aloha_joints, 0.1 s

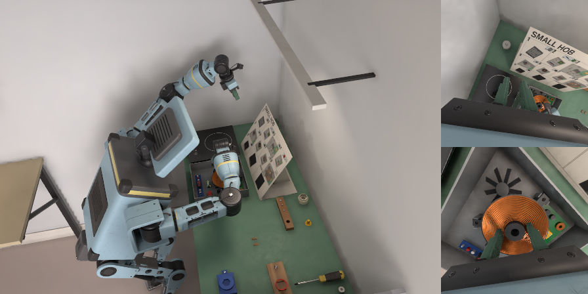R joints 121 5 -83 87 86 -96 39, 491 44 54, 1 0 -100, 67 -74 0, 50. L joints 152 25 -84 49 91 -105 25, 663 270 352, 29 -1 -96, 0 -100 1, 22. Torso joints 307. Base. Camera 122 -1174 1454, 21 70 -68, 93 -35 -8
[2.650, 0.444, -1.466, 0.860, 1.595, -1.825, 0.433, 0.20, 2.105, 0.095, -1.447, 1.522, 1.506, -1.684, 0.685, 0.45, 0.307, 0.000, 0.000, 0.000]

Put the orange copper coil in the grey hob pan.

[2.650, 0.445, -1.466, 0.860, 1.595, -1.825, 0.434, 0.20, 2.118, 0.097, -1.436, 1.524, 1.517, -1.697, 0.688, 0.45, 0.307, 0.000, 0.000, 0.000]
